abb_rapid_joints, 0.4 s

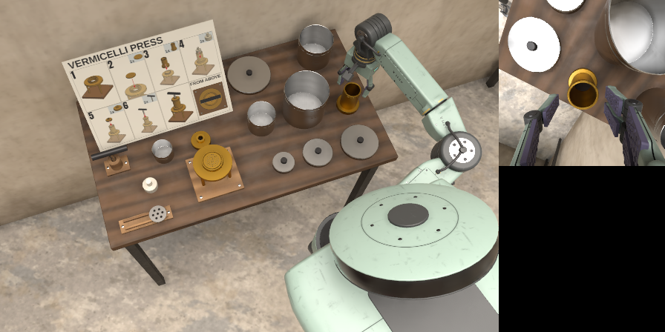R joints 88 99 -80 92 -80 99 -103, 628 -357 121, 0 0 -100, 95 30 0, 68. Torso joints 580. Base. Camera 83 326 1419, 34 -20 -92, -51 -86 0
MoveAbsJ [88.1,99.4,-80.4,91.5,-80.2,99.3,-102.6], vmax, fine, tool0;
g_MoveTo 67.7;
Set_torso [580.0];
Set_base [0.0,0.0,0.0];

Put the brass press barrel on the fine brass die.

MoveAbsJ [88.4,96.4,-83.5,93.3,-83.2,96.3,-101.9], vmax, fine, tool0;
g_MoveTo 40.7;
